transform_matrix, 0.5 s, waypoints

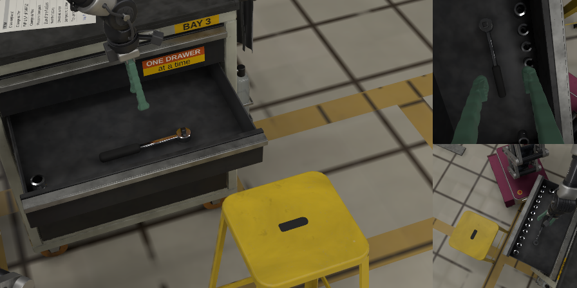R 638 -145 816, 7 -7 -100, -70 -71 0, 50. Camera -416 -872 1974, 62 31 -73, 42 -91 -2
matrix: 0.710 -0.701 0.072 0.638 -0.697 -0.713 -0.069 -0.145 0.100 -0.002 -0.995 0.816; gripper: 0.050

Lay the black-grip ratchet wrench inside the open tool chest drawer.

matrix: 0.709 -0.702 0.066 0.622 -0.698 -0.712 -0.067 -0.156 0.094 0.001 -0.996 0.856
